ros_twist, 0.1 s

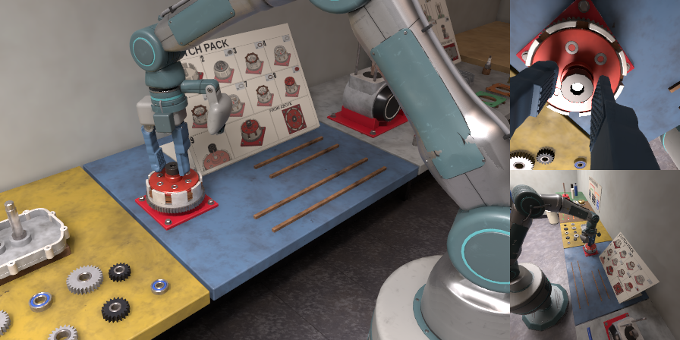R 602 111 97, -8 -5 -100, -85 -51 9, 38. Base. Camera -58 589 584, 59 -62 -52, -72 -69 1

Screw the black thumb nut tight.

twist: {linear: {x: 0.026, y: -0.007, z: 0.002}, angular: {x: -0.04, y: 0.04, z: 1.32}}
gripper: {position: 0.038}
cmd_vel: {linear: {x: 0.000, y: 0.000}, angular: {z: 0.00}}
